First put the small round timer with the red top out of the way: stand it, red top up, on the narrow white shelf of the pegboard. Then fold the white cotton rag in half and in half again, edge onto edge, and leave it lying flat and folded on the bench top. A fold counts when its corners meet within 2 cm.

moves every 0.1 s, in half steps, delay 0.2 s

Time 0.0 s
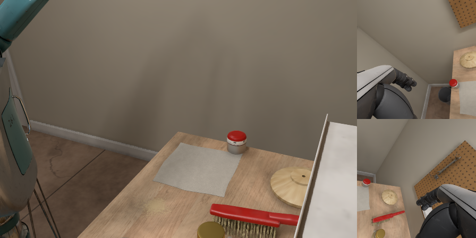C529 R465503376500600500595500531096t515488623i521606624m504606625e414516349 L460522481500600500405500469096t515512623i521394624m504394625e401523514

hold
R500504500 L500504500
R502512501e502512499 L502512501e502512501
R504524501e505524503 L502524501e503522503
R511538503e512536505 L504536501e505532505
R519552508499500502500e518546504 L504544501e506538509
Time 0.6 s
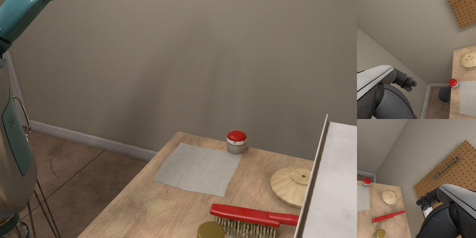C529 R465505376500600500595500531096t515488623i521606624m504606625e414517348 L460524481500600500405500469096t515512623i521394624m504394625e402524514

R525564510499500504500e523552502 L502552499e510544514
R529572509498500507500e525556500 L500556500e511546518
R527566507e523552502 L501550502499500502500e510542514
R527562507499500504500e522550505 L502548501e507540513
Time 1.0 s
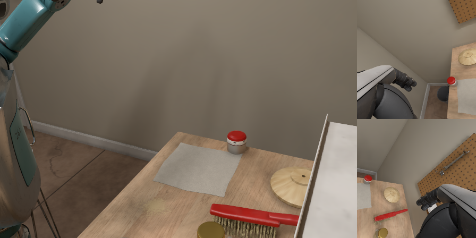C529 R470517377498600499595502531096t515488623i521606624m504606625e417527349 L461535481500600500405500469096t515512623i521394624m504394625e403532516

R525558508499500504500e523548508 L500546500e507538511
R525558508499500504500e523548510 L500544500e507538511
R525558510499500504500e523548510 L501544502e509540510
R527560509498500507500e525548510 L500544500e509540510
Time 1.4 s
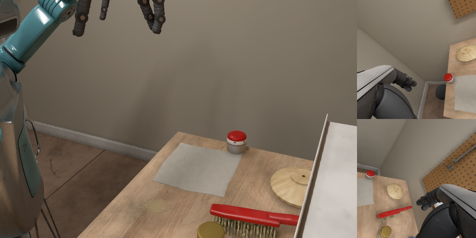C529 R475530379494600498595506531096t515488623i521606624m504606625e422538350 L461545481499600500405499469096t515512623i521394624m504394625e405541519

R525556508e523544510 L500540500e508536508
R527560507499500504500e525548508 L500542500e507536511
R527560509499500504500e525550508 L500544500e507538511
R530562511498500507500e527550509 L500544500e507536511
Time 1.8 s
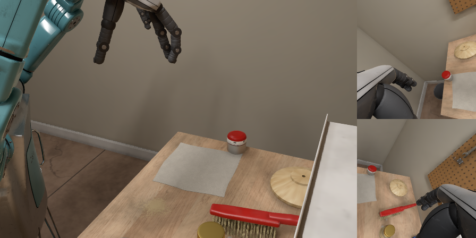C529 R481542381490599497595510531096t515488623i521606624m504606625e428548352 L461554481499600500405499469096t515512623i521394624m504394625e407549522

R527558509e525546510 L500542500e506534509
R527560507497500505500e525548510 L498542499e506536509
R529564509498500507500e527550509 L498542499e508538508
R530562511498500507500e527548509 L500540500e506534509
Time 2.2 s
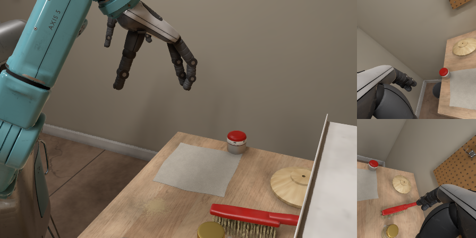C529 R487555383487599496594514531096t515488623i521606624m504606625e433559354 L461564481499600500405499469096t515512623i521394624m504394625e408557524

R525552508499500504500e523544510 L498534501e504530507
R516540506499500504500e521538515 L496524499502500499500e502528501
R511526503 L496514499
L495504497499500498500
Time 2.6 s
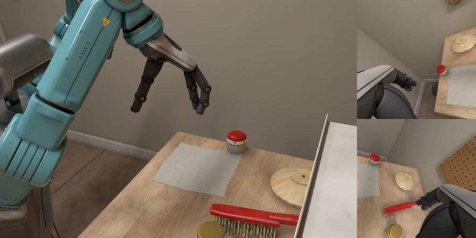C529 R492568384482598494593519531096t515488623i521606624m504606625e439569356 L461572481499600500405499469096t515512623i521394624m504394625e410564526

hold
hold
hold
hold
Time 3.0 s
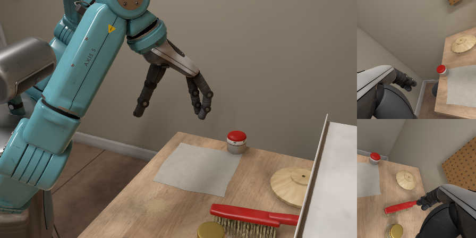C529 R492569385482598494593519531096t515488623i521606624m504606625e440572357 L460572480501600500405501469096t515512623i521394624m504394625e410566526

R503506510504502499500
R507514519508506498500
R513526528512510497500
R517534535515512494500
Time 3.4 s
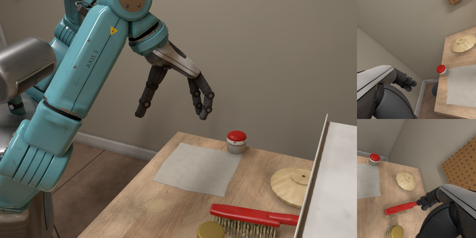C529 R493570386482598496594519530096t515488623i521606624m504606625e440572356 L460572480500600500405500469096t515512623i521394624m504394625e410566526

R517538541517514494500e513536480
R518542545519516495500
R520544546521516494500e520544480
R522542546521516492500
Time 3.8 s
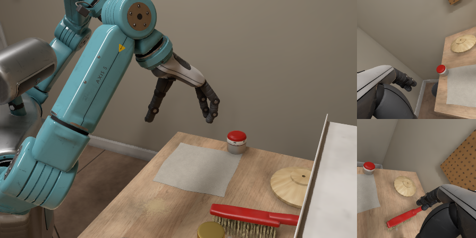C529 R497578394486599508597512522096t515488623i521606624m504606625e442578352 L460573480500600500405500469096t515512623i521394624m504394625e410567526

R520544544521518492500
R520546544521518494500e514542484
R518544547521516494500
R518542547521516494500
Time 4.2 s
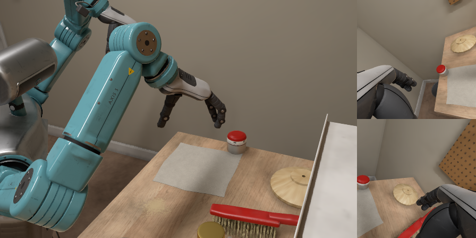C529 R502587405493597524599505511096t515488623i521606624m504606625e445586348 L460572480500600500405500469096t515512623i521394624m504394625e410567526

R518542547521516492500
R522544544521516492500
R522544546521516494500
R517544549521516494500
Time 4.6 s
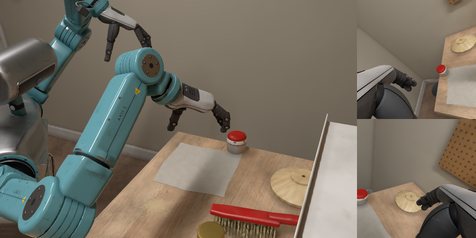C529 R506596415501592539600499499096t515488623i521606624m504606625e448593346 L460572481500600500405500469096t515512623i521394624m504394625e410567526

R515542548521518492500
R517542547521518492500
R519546549521516494500
R520548553521516494500
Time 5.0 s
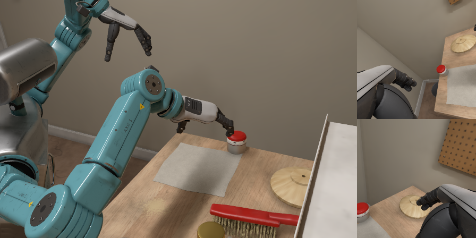C529 R510605426511585551599495486096t515488623i521606624m504606625e449597346 L460572480500600500405500469096t515512623i521394624m504394625e410567526

R522546552521516492500
R520544553521516492500
R519544549521518492500e523508525
R520544546521518492500
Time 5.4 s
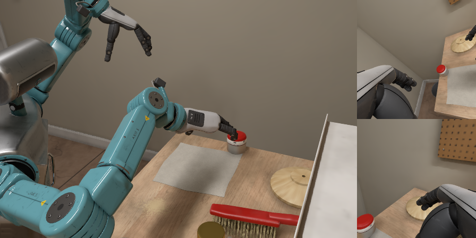C529 R515614437522576562596493474096t515488623i521606624m504606625e453601349 L460572480500600500405500469096t515512623i521394624m504394625e410567526

R521544548521516494500
R523548550521516494500
R523548550521518492500
R519546549521518492500
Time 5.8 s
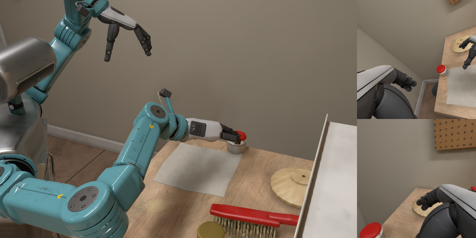C529 R520623448533565569592494461096t515488623i521606624m504606625e459603355 L460572480500600500405500469096t515512623i521394624m504394625e410566526

R517546549521518494500e530524552
R517546549519516495500
R518542547517516494500e529542556
R517538543517514494500
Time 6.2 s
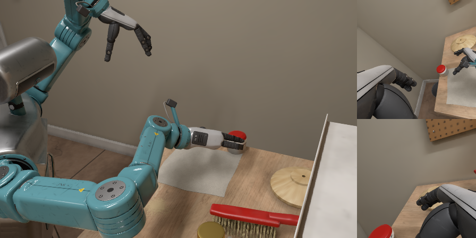C529 R525633459545552573586497449096t515488623i521606624m504606625e466609365 L460572480500600500405500469096t515512623i521394624m504394625e410566526

R513532534514510496500e517548541
R508518523510508497500
R503510512505504497500
hold
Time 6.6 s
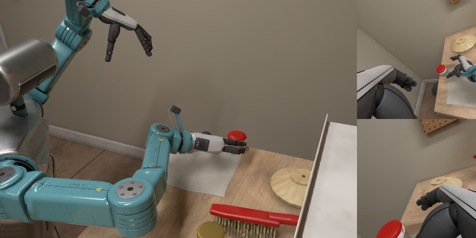C529 R528640467553543573581500441096t515488623i521606624m504606625e471618375 L460572481500600500405500469096t515512623i521394624m504394625e410567526

R500504500500500500500
hold
R500500500
R505504505e502514506
R507510511
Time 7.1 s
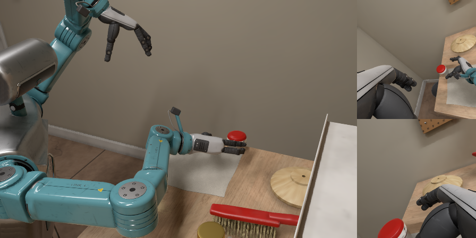C529 R529640468554541573580500440096t515488623i521606624m504606625e471620377 L460572481500600500405500469096t515512623i521394624m504394625e410567526

R512514515e502528516
R515516519e502536522
R519520524e503540528
R522524527e502540532
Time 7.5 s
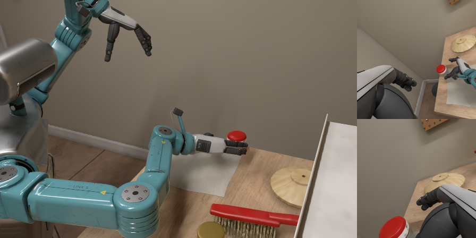C529 R531643470554541573580500440096t515488623i521606624m504606625e472624379 L460572480500600500405500469096t515512623i521394624m504394625e410567526

R523524531e501540535
R522522529e499538535
R519520526e496536534
R519520524
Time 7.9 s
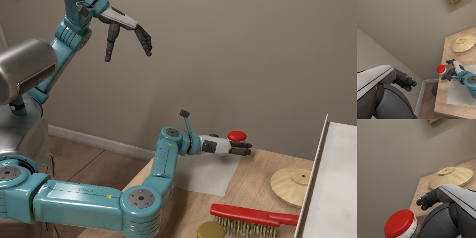C529 R535647476554541573580500440096t515488623i521606624m504606625e472632386 L460572480500600500405500469096t515512623i521394624m504394625e410567526

R513516519
R509512512
R505508505
hold
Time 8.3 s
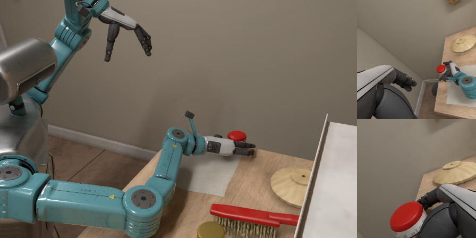C529 R539651481554541573580500440096t515488623i521606624m504606625e472638392 L460572481500600500405500469096t515512623i521394624m504394625e410567526

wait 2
Rt500504501i500495501m500495500
hold
Ri500495501m500495500
Rt500507500i500494500m500495500
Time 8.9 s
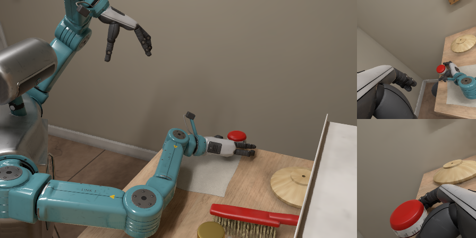C529 R539652482554541573580500440096t515489623i521604625m504605625e472638393 L460572480500600500405500469096t515512623i521394624m504394625e410567526

Rt500506500m500495500
Rt500505500i500496500m500495500
Rt500505500i500496500m500495500
Rt500506500i500495500m500495500
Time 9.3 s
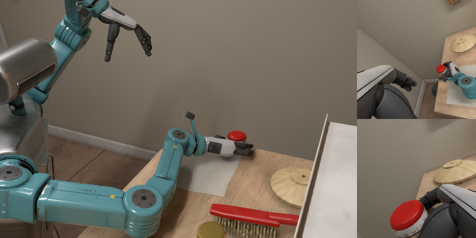C529 R539652482554541573580500440085t515497624i521596626m504598625e472638393 L460572481500600500405500469096t515512623i521394624m504394625e410567526

Rt500506500m500495500
Rt500506500i500496500m500495500
Rt500505500i500495500m500495500
Rt500505500i500495500m500495500
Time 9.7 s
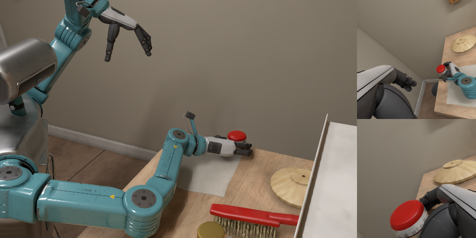C529 R539652482554541573580500440073t515503624i521591625m504592625e472638393 L460572481500600500405500469096t515512623i521394624m504394625e410567526

Rt500505500i500495500m500495500
Rt500505500i500495500m500495500
Rt500505500i500495500m500495500
Rt500501500i501500500m499500500
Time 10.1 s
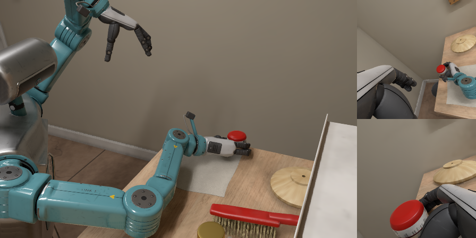C529 R539652481554541573580500440062t515509624i521585625m504586625e472638393 L460572480500600500405500469096t515512623i521394624m504394625e410567526

Rt500507500i500496500m500499500
Rt501515499i500492499m500496499
Rt501519498i499488499m500494499
hold
Rt501519497i499487499m500492499
hold
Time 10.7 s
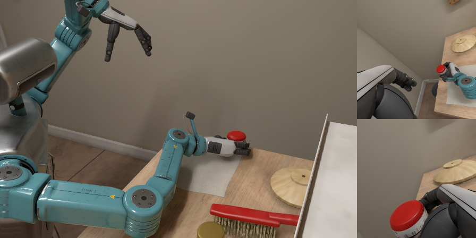C529 R539652482554541573580500440056t516512624i521582625m504584625e472638393 L460572481500600500405500469096t515512623i521394624m504394625e410567526

hold
R500488500
R500474500
R500456500
R498442499
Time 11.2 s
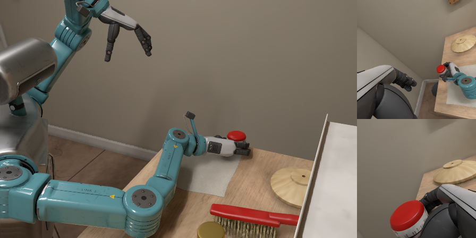C529 R539651482554541573580500440055t515512624i521582625m504583625e472638393 L460572481500600500405500469096t515512623i521394624m504394625e410567526

R498430499500504500500e507462502
R499426496500506500500
R503424495500506500500
R504424493500508500500e503458510
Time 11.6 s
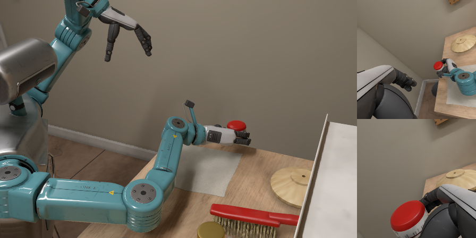C529 R539640481555541573580500440055t515512624i521582625m504583625e473632393 L460572480500600500405500469096t515512623i521394624m504394625e410567526

R509426485500508500500
R510426483500508500500
R512432482500508500500
R511440487500508500500
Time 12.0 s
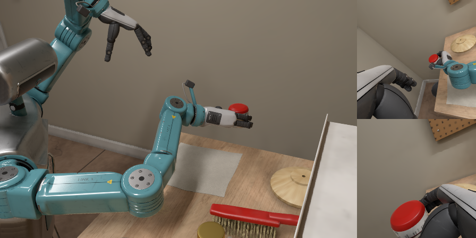C529 R540624479559541570576500435055t515512624i521582625m504583625e474624395 L460572480500600500405500469096t515512623i521394624m504394625e410567526

R510454489500506500500e499470504
R508466490
R504482493499502498500
hold
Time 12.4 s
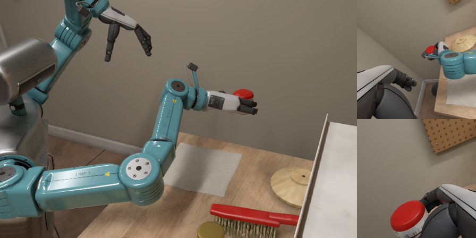C529 R543612476562541567573500432055t515512624i521582625m504583625e473617397 L460572481500600500405500469096t515512623i521394624m504394625e410567526

hold
R500500500
R499498498
R501492489500502500500
R501482479500504500500
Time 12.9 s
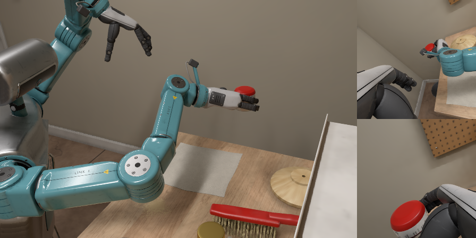C529 R543609475563541566572500431055t515512624i521582625m504583625e473616397 L460572480500600500405500469096t515512623i521394624m504394625e410567526

R500474467500508500500
R499466457501510502500
R499462449501512502500
R497462441500512500500e496478468
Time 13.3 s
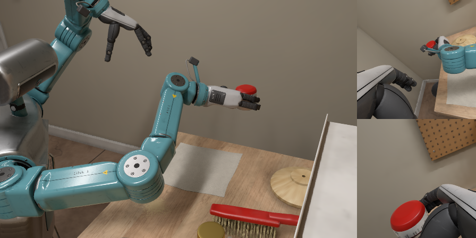C529 R543606471565541564570499429055t515512624i521582625m504583625e473615395 L460572480500600500405500469096t515512623i521394624m504394625e410567526

R494462439500512500500
R493460440500512500500
R493460440500512500500
R494460437500514500500
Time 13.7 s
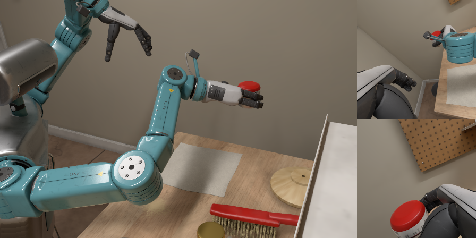C529 R543598459570541558564500423055t515512624i521582625m504583625e473611389 L460572480500600500405500469096t515512623i521394624m504394625e410567526

R494460437500514500500e490478471
R492462438500514500500
R492462436500512500500t500519498m501493499
R493466436500512500500
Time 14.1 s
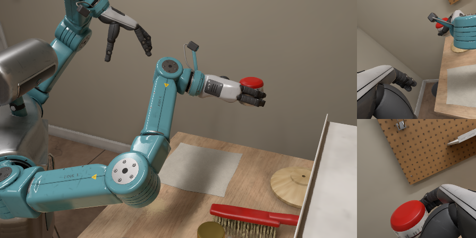C529 R542590446576541551556500417055t515512624i521582625m504583625e471607383 L460572480500600500405500469096t515512623i521394624m504394625e410567526

R494468437500514500500
R492468438500514500500e489482472
R490470438500512500500
R490470437498512501500
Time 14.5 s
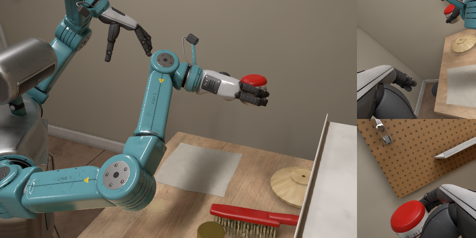C529 R540583432580541544548500412055t514512624i521582625m504583625e469604377 L460573480500600500405500469096t515512623i521394624m504394625e410567526

R490468437500514500500
R488470439500514500500t503519498
R491472440500514500500
R490472439500512500500
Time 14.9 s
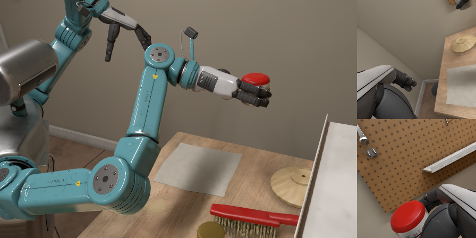C529 R538576418584541536539500408055t513512624i521581625m504583625e466601371 L460572480500600500405500469096t515512623i521394624m504394625e410567525

R488470437500512500500e483484474
R485470436500514500500
R483472436500514500500
R484474438500514500500
